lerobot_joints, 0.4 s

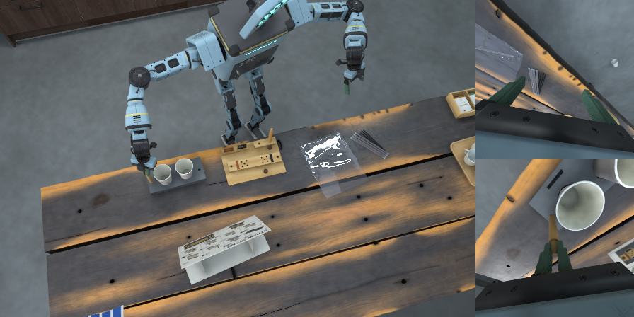R joints 57 99 -62 78 95 -56 27, 328 -754 935, 17 -18 -97, 71 71 -1, 11. L joints 65 76 -45 122 67 -87 57, 445 404 997, 33 9 -94, -27 96 -1, 110. Torso joints 470. Base. Camera 1168 -717 2741, -35 20 -92, 50 87 0
{"right_j1.pos": 56.8, "right_j2.pos": 99.4, "right_j3.pos": -62.2, "right_j4.pos": 78.4, "right_j5.pos": 95.3, "right_j6.pos": -56.3, "right_j7.pos": 26.9, "right_grip.pos": 10, "left_j1.pos": 65.3, "left_j2.pos": 75.6, "left_j3.pos": -45.0, "left_j4.pos": 122.2, "left_j5.pos": 66.7, "left_j6.pos": -86.6, "left_j7.pos": 56.9, "left_grip.pos": 100, "t1.pos": 469.6, "forward.pos": 0.0, "left.pos": 0.0, "turn_left.pos": 0.0}

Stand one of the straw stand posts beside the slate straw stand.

{"right_j1.pos": 56.3, "right_j2.pos": 98.8, "right_j3.pos": -62.9, "right_j4.pos": 78.1, "right_j5.pos": 95.3, "right_j6.pos": -54.9, "right_j7.pos": 27.1, "right_grip.pos": 7, "left_j1.pos": 65.3, "left_j2.pos": 75.6, "left_j3.pos": -45.0, "left_j4.pos": 122.2, "left_j5.pos": 66.7, "left_j6.pos": -86.6, "left_j7.pos": 56.9, "left_grip.pos": 100, "t1.pos": 469.6, "forward.pos": -0.1, "left.pos": -0.2, "turn_left.pos": 0.0}
